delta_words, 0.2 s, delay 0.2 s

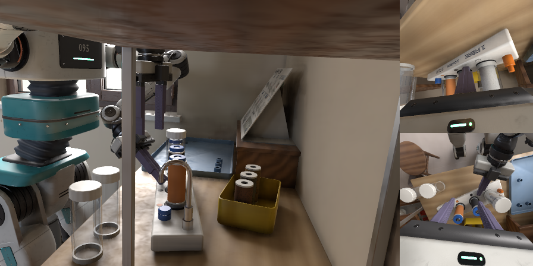R -121 158 757, 1 100 0, 47 -1 88, 71. L -94 324 822, 68 61 -42, 52 1 85, 0. Base. Camera 381, 1 21 98, 100 -5 0

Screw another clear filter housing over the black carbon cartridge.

R left 24 up 1 near 46 tipnear 1 ccw 17 L down 3 away 1 tipaway 0 B500500500
